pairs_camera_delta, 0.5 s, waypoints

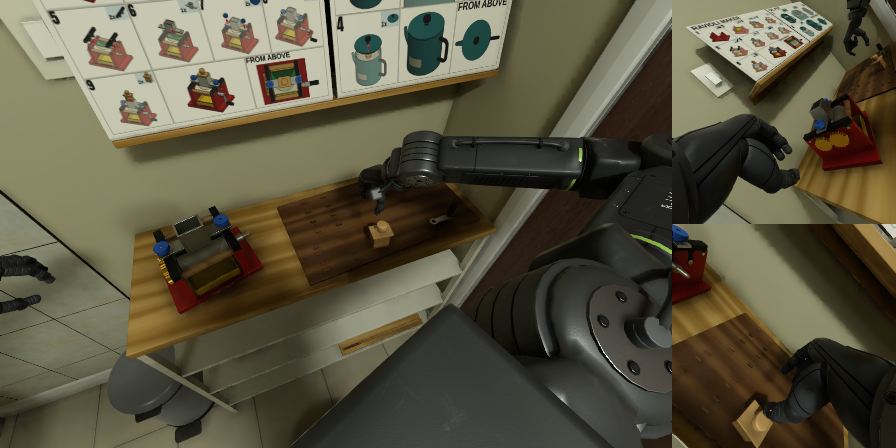R 75 -47 638, -1 65 76, -48 -67 57, 27, tips 12 11 104, 13 66 105, 5 36 62, -9 34 55, -18 33 50. L -462 100 452, 16 25 95, -33 93 -19, 20, tips 12 -23 104, 18 -56 105, 3 -55 105, -10 -56 102, -23 -58 92. Base. Head -38 50. Camera 610, 0 -65 -76

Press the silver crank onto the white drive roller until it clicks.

R: position x=+182 y=+9 z=+82 rotation rx=+0.4 ry=+3.0 rz=+2.7 thumb thumb_x=+0 thumb_y=+0 thumb_z=+0 index index_x=+0 index_y=+1 index_z=+0 middle middle_x=+0 middle_y=+0 middle_z=+0 ring ring_x=+0 ring_y=+0 ring_z=-1 little little_x=+0 little_y=+0 little_z=+0 | L: position x=+0 y=+0 z=+0 grip=+1 thumb thumb_x=+0 thumb_y=+0 thumb_z=+0 index index_x=+0 index_y=+0 index_z=+0 middle middle_x=+0 middle_y=+0 middle_z=+0 ring ring_x=+0 ring_y=-1 ring_z=+0 little little_x=+0 little_y=-1 little_z=+0 | base forward=+0 left=+0 turn_left=+0.0 | head pan=+0.1 tilt=+0.0
